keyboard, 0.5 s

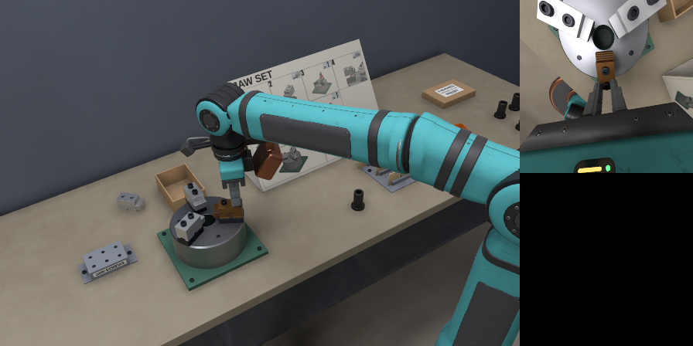R -106 711 819, 0 100 0, -13 0 99, 16. Camera 858, -5 62 78, 100 7 0

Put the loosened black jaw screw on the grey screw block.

> w1 e1 x16
